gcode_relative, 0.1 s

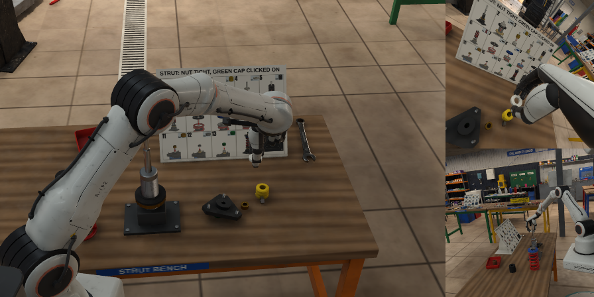R 678 -369 850, 2 5 -100, 100 4 2, 28, tips 22 40 176, 33 91 178, 9 88 178, -15 60 80, -31 59 72. Base. Camera -550 -407 1861, 77 9 -63, 13 -99 2

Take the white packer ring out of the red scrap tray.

G91 G1 X-1.5 Y-5.5 Z-8.9 A-0.3 B0.3 C-0.3 S12.9
